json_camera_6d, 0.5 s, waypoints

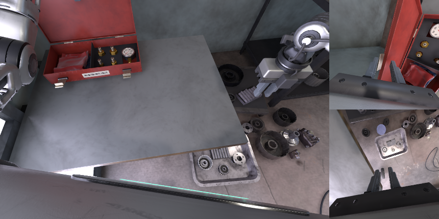R 313 -55 510, 0 50 87, 100 2 -1, 24. L -300 -398 535, -9 -8 99, 16 98 10, 34. Base. Head 8 60. Camera 495, 0 -50 -87
{"right": {"position": [0.313, -0.055, 0.510], "rotation": [0.021, -0.867, 0.497, 1.000, 0.019, -0.009], "gripper": 0.024}, "left": {"position": [-0.300, -0.398, 0.535], "rotation": [0.983, -0.165, 0.077, 0.157, 0.983, 0.099], "gripper": 0.034}, "base": [0.000, 0.000, 0.000], "head": [0.138, 1.047]}

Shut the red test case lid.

{"right": {"position": [0.312, -0.055, 0.510], "rotation": [0.021, -0.867, 0.497, 1.000, 0.019, -0.010], "gripper": 0.024}, "left": {"position": [-0.291, -0.354, 0.514], "rotation": [0.983, -0.167, 0.071, 0.151, 0.971, 0.187], "gripper": 0.034}, "base": [0.000, 0.000, 0.000], "head": [0.129, 1.046]}
